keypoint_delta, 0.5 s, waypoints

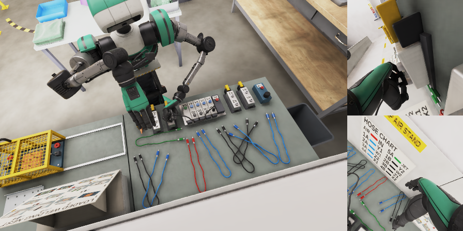R -154 550 300, 1 100 0, 41 -1 -91, 96, tips 15 -12 123, 21 106 124, 4 106 125, -13 107 122, -28 104 102. L -103 918 423, 11 28 -95, 99 2 11, 1, tips 13 -35 105, 19 -57 107, 7 -45 63, -10 -43 56, -22 -42 51. Base. Camera 992, -8 89 45, 100 9 0

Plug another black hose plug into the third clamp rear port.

R501501498499500500499502500 L502502499496501501505502502t507484492i503516490m500500500r500500500l501501501 B500500500
